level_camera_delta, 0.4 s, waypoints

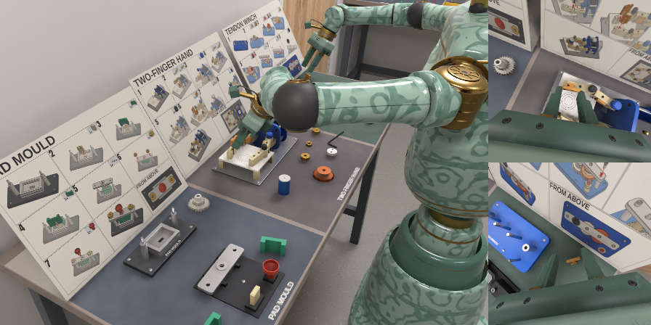R 245 678 1575, -47 87 -16, -32 0 95, 44. L -13 643 994, -47 87 16, 33 0 94, 29. Base. Camera 1539, 0 58 81, 100 0 0

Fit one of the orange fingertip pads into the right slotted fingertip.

R500500500 L500509500500500500472 B500500500
